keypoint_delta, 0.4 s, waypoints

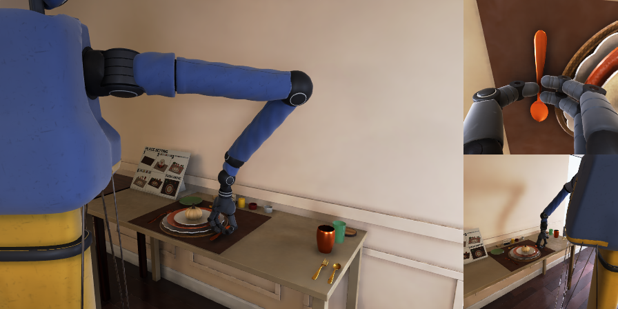R -46 655 1379, -9 99 6, -79 -11 61, 1, tips 0 -14 159, 15 10 159, -15 10 159. Base. Camera 676, 0 21 98, 100 0 0

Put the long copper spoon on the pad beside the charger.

R500509500496499503503499497t500501498i500499500m500497498 B500500500
